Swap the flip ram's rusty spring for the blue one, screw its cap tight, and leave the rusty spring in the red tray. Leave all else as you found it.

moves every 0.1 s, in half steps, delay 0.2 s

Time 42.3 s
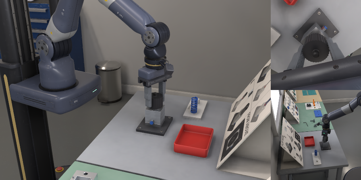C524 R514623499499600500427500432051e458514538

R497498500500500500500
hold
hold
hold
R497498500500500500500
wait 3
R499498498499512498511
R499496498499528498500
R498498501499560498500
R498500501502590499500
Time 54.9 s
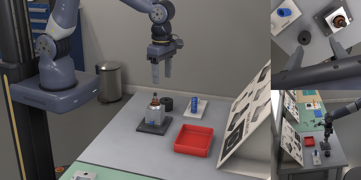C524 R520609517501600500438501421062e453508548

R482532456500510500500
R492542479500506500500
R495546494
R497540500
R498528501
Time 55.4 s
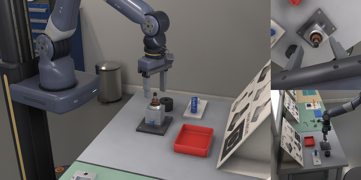C524 R514616499500600501427501432062e455511540

R498512501
hold
hold
hold
R500500500500500500460
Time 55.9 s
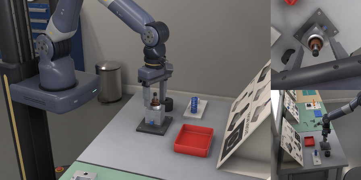C524 R514622499500600500427500432062e457513538

R500500500500500500460
R498498501500500500460
R497498500499500498460
R497498500499500498460
R498498501500500500465
hold
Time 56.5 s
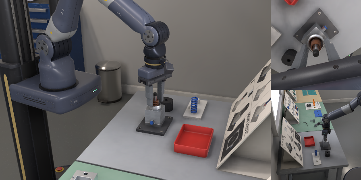C524 R514622499500600500427500432040e457513538

hold
R497490500
R497474500
R497448500
R500424500
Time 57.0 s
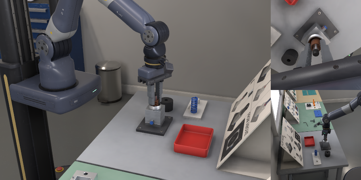C524 R514622499500600500427500432022e457513538

R498418501
R498422501
R502436496
R511456484500502500500
R529472466
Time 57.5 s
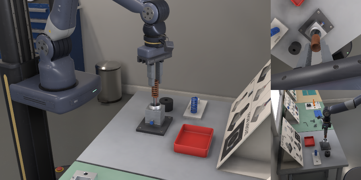C524 R514605499500600500427500432022e450508543

R549484448500504500500
R562494436
R567498429500504500500
R564506429
R561518434499502498500
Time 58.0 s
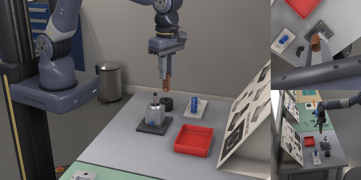C524 R524596488500600500425500433022e458514536

R554540442499502498500
R543564455499502498500
R529578468
R517582482
R507572492
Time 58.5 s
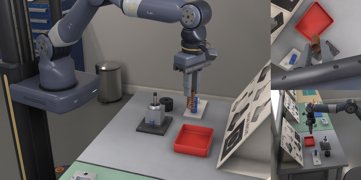C524 R540605471500600500424500435022e473534522

R502552499
R498530501
hold
hold
hold
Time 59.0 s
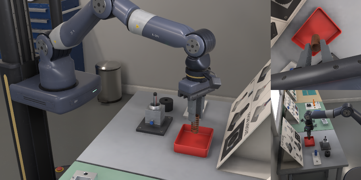C524 R543622469500600500424500435022e477542519

R499514498
R499530498
R498534501
R497530502500502500500
R498522501
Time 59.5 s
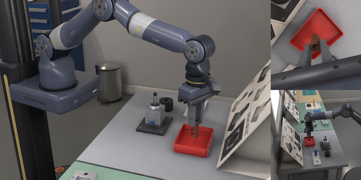C524 R543626469500600500424500435022e478543518

R498516501500500500500
hold
hold
R499500498500500500528
R499496498
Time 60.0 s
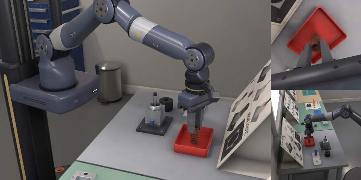C524 R543631469500600500423500436022e479545518

R498480501
R498462504
R500452513500498500500
R502448526500496500500
R505456556500492500500
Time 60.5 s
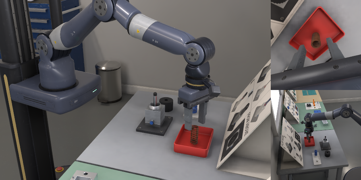C524 R543627469500600500423500436050e478544518

R510468583500486500500
R512484596500484500500
R513494603500482500500
R512498606500480500500
R513500603500480500500
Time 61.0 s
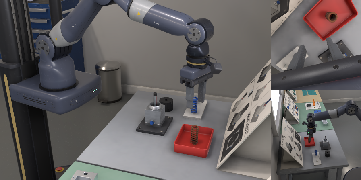C524 R545618489500600499431500427050e476533529

R511506597502482499500
R509512586503484500500
R506518561501488502500
R502522533500494500500
R500516513
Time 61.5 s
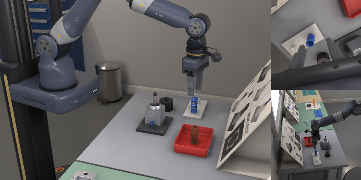C524 R549620515500600500445500417050e477526542

hold
hold
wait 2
R500514503500498500488
R501530504
R499532506
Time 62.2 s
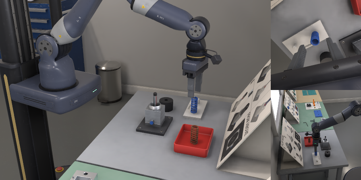C524 R549623517500600500446500416050e478526544

R498524501
R497514500
hold
R498498501
hold
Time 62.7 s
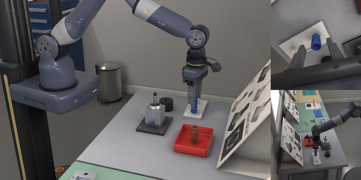C524 R550630518500600500447500415048e480529543

hold
hold
R497498500502500499462
hold
R497498500500500500500
hold
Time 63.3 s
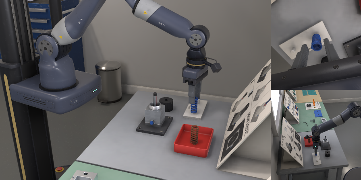C524 R550630518500600500447500415038e480529543

hold
hold
R497490500
R497476500
R497458500
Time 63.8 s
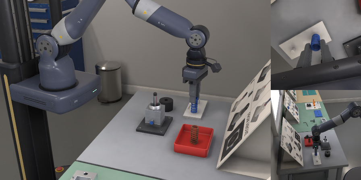C524 R550630518500600500447500415022e480529543

R497440500
R495424496
R486412495500502500500
R476406488500504500500
R463410480500506500500
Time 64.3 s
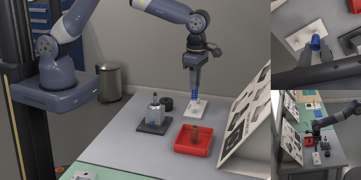C524 R549617518500600500447500415022e476524545

R446432471500510500500
R431456465500514500500
R420474460500516500500
R411488455501516502500
R414498455501518502500
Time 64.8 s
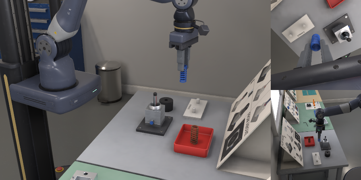C524 R535597510501600500439500421022e463514545

R419504456500518500500
R435508467498514501500
R457514480498510501500
R480514490
hold
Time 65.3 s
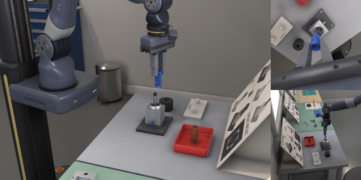C524 R516597500501600500428501431022e450508544

R497502500
hold
hold
R498508501
R498516501
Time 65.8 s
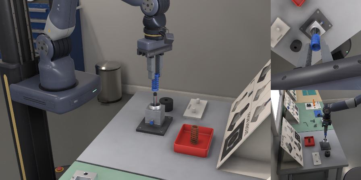C524 R514599499500600500427500432022e449507544

R497522500
R499526498
R500538500
R498552501
R498558501
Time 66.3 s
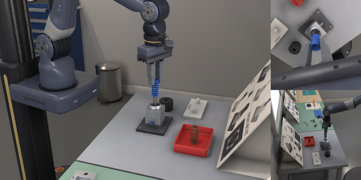C524 R514605499500600500427500432022e451508542

R497556500
R499546498
R500534500
R498524501
R498514501
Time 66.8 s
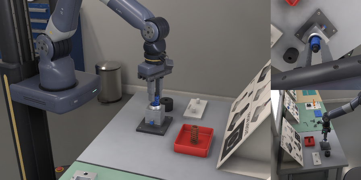C524 R514620499500600500427500432022e456512539

R497506500
hold
hold
R497502500500500500540
R498498501500500500540
R498484501500498500540
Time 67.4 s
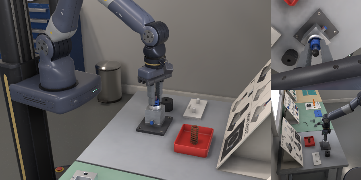C524 R514622499500600500427500432022e457513538

R498466501500496500540
R497452500500494500540
R500446503500492500500
R505456516500492500500
R512468533500492500500
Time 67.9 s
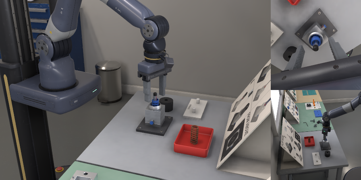C524 R514616499500600500429500430063e455511540

R522482559500492500500
R529490578500490500500
R531500587500488500500
R530512583500486500500
R527534572500488500500
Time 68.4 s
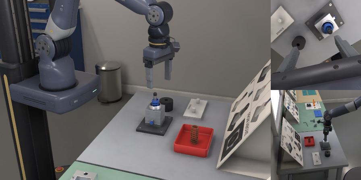C524 R518609511500600500435500424085e453508547

R521554557502488499500
R512570536502488499500
R506576518502490499500
R502562509500492500500
R500540503500494500500
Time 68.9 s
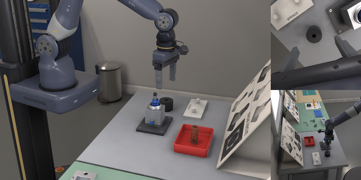C524 R525620528500600500444500417085e460511551

R498518501
hold
R497498500
hold
R499500498500500500482
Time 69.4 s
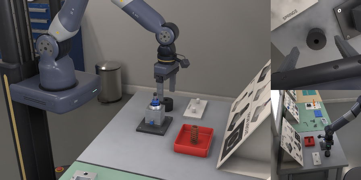C524 R525630530500600500448500415085e466514550

R499512498
R497526500
R497538500
R498544501
R500538500
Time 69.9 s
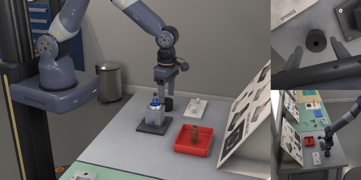C524 R525633530500600500448500415067e467516549

R499526498
R497512500
hold
hold
hold
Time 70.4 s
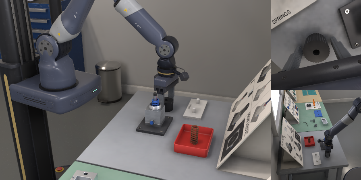C524 R525642530500600500448500415067e472520548

R499498498500500500460
R499498498500500500460
R497500500502500499460
R498500501502500499460
R498498501500500500460
R498498501500500500490
R499488498499500498490
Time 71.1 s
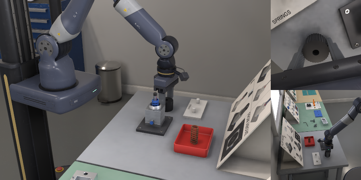C524 R525642530500600501448501415050e472520547

R499472498499502498490
R497446500500506500500
R496420498500510500500
R494402492500512500500
R491398484500514500500
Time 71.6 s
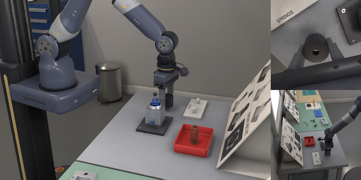C524 R525636530500600500446500416050e468517549

R486404471501514502500
R482416456501512502500
R475440441500512500500
R469466426500512500500
R467488417500512500500
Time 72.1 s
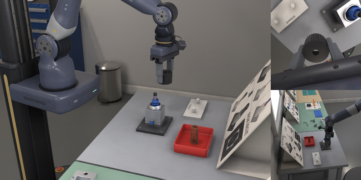C524 R523610523500600500436500423050e455508551

R466498415500512500500
R470504427498510501500
R480510450498508501500
R489510476
R496504491
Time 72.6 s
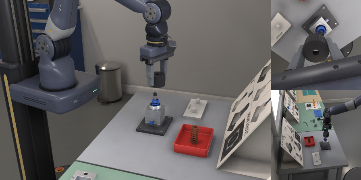C524 R515606504501600501429501430050e452509543

hold
hold
hold
R498514501
R497532500
R497542500
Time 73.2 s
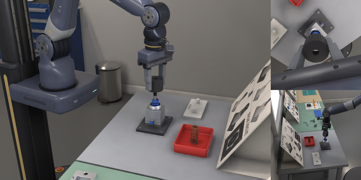C524 R514608499500600500427500432050e452509542

R498540501
R498532501
R498522501
R497516500
R497516500
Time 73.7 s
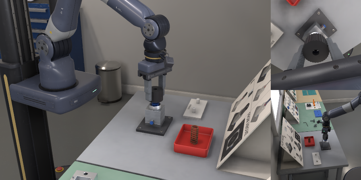C524 R514618499500600500427500432050e456512539

R500516500
R500514500
R497510500
R499502498
hold
